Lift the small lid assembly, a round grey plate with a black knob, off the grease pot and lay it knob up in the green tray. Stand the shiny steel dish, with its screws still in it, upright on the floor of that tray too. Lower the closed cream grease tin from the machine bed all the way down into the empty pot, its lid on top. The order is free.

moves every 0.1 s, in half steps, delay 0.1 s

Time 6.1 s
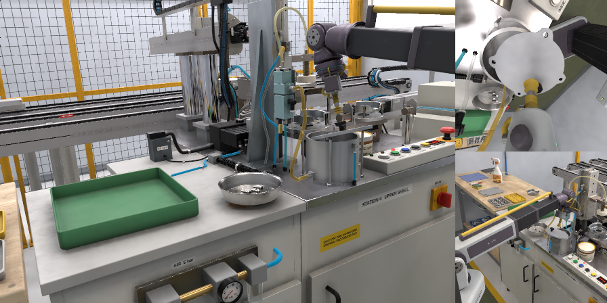C515 R567543484514596476592479468040e574501475

R502538493
R504530493
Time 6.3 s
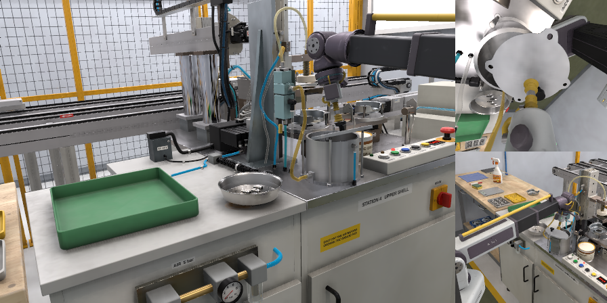C515 R567546484514596475592478468040e574503475

R502522493
R503516495
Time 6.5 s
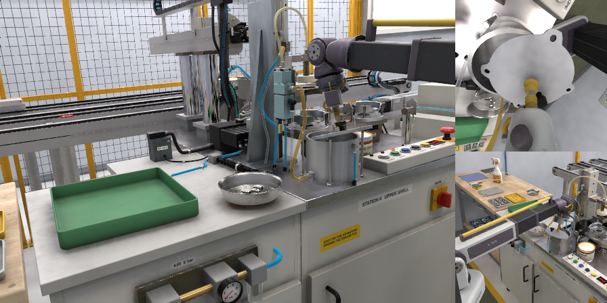C515 R567550483514596475592478468000e574506475

R501508498
hold
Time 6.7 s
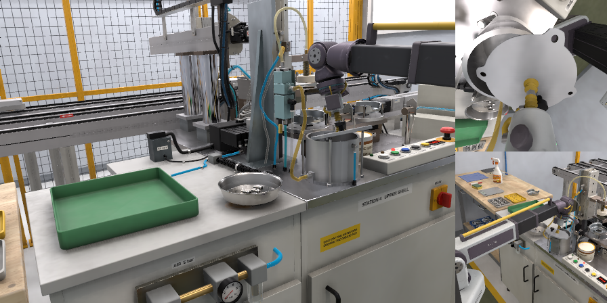C515 R567551483514596475592478468000e574507474

hold
R502488499
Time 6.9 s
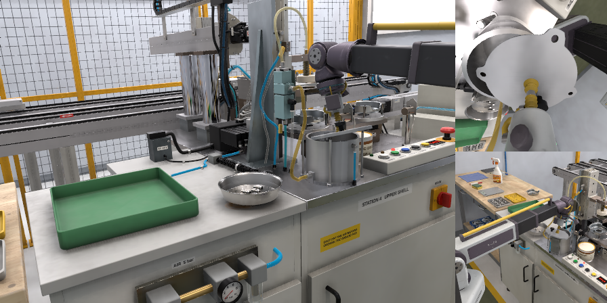C515 R567551483514596475592478468000e574507474

R503472497502500501500
R508452483507500504500
